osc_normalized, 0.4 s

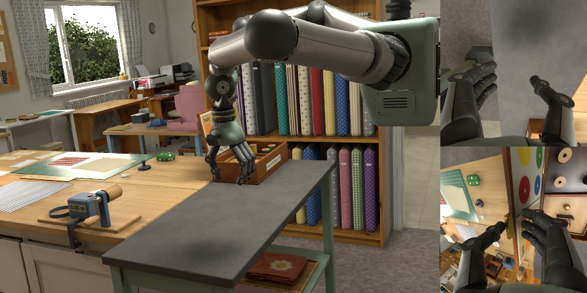R 751 -219 278, 39 0 -92, -92 1 -39, 27, tips 0 -24 145, 23 21 147, 0 21 147, -23 21 147. L 428 361 177, -2 0 -100, 100 -5 -2, 59, tips 0 39 145, 23 -37 147, 0 -38 147, -23 -38 147. Base. Camera -98 1359 526, 47 -85 -23, -88 -46 -10

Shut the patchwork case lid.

[-0.521, 0.013, -0.041, 0.000, -0.156, -0.003, 0.78, 0.000, 0.043, -0.014, 0.000, -0.018, -0.008, 0.000, -0.018, -0.008, 0.000, -0.020, -0.008, -0.005, -0.003, 0.003, 0.000, 0.000, 0.000, 0.05, 0.000, 0.000, 0.000, 0.000, 0.000, 0.000, 0.000, 0.000, 0.000, 0.000, 0.000, 0.000, 0.000, 0.000, 0.000]
